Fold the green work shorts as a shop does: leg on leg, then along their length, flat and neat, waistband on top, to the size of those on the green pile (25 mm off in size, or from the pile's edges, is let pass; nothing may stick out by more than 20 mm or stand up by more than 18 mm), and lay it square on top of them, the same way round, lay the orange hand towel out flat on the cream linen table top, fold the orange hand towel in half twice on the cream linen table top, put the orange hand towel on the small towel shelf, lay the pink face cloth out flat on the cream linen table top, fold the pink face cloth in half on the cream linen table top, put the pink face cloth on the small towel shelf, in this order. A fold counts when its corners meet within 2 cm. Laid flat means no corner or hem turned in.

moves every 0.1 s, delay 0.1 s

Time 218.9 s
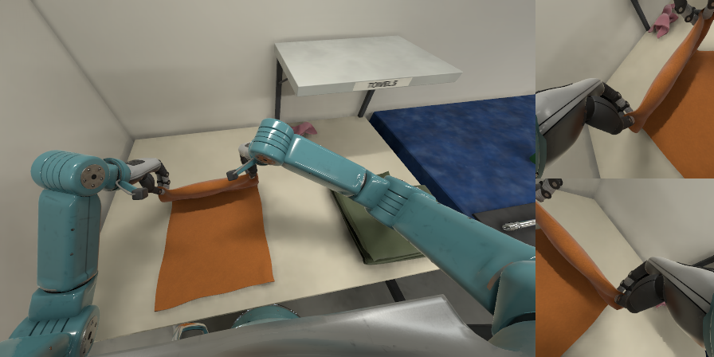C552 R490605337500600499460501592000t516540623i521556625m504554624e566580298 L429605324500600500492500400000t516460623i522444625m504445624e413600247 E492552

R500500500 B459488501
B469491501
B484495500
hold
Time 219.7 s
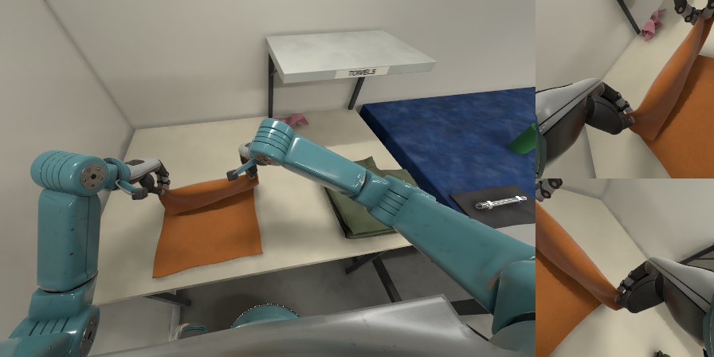C552 R490605338500600500460500592000t516540623i521556625m504554624e567580297 L429605324500600500492500400000t516460623i522444625m504445624e414600245 E492552

hold
hold
hold
hold
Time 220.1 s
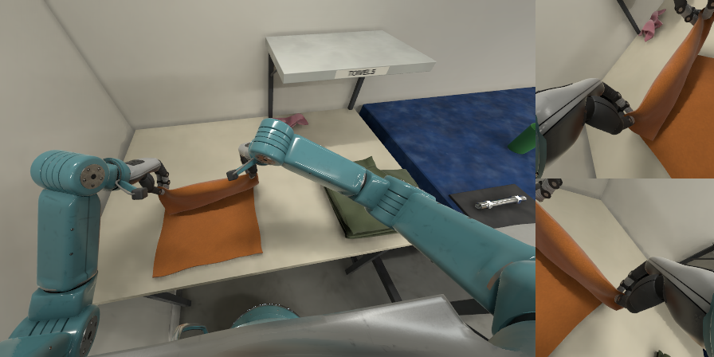C552 R490605338500600500460500592000t516540623i521556625m504554624e567580297 L429605324500600500492500400000t516460623i522444625m504445624e414600245 E492552

R499502496 L499502496
R499505492 L498505492499500500500
R498508486 L498508487
R498510483 L498510483498500500500
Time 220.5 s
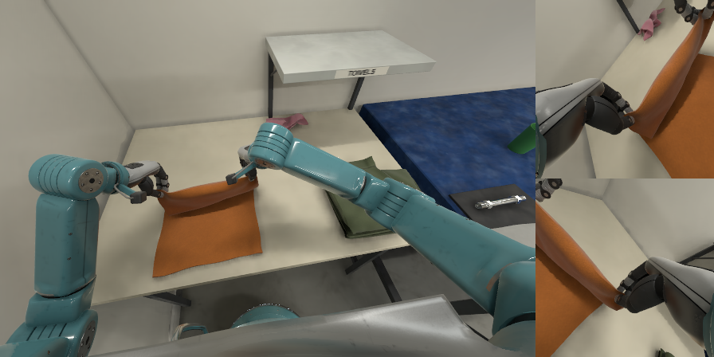C552 R490606335500600500460500592000t516540623i521556625m504554624e567581296 L429606322500600499492499400000t516460623i522444625m504445624e413601243 E492552

R498512480 L497511480498500500500
R499513478 L497513479498500500500
R499514477 L498514478498500500500
R500514477 L500514478497500500500
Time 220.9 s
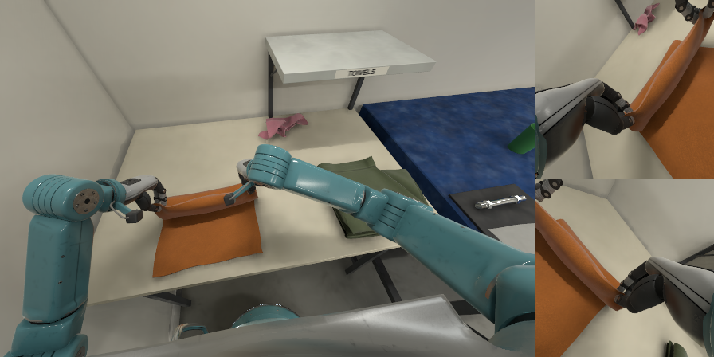C552 R489611327500600500460500592000t516540623i521556625m504554624e567585293 L428612313500600497492497400000t516460623i522444625m504445624e412603234 E492552

R501515478499500500500 L501515478497500500500
R502515479498500499500 L501515478497500501500
R502515479498500499500 L502515478497500501500
R502514478498500499500 L502514479497500500500
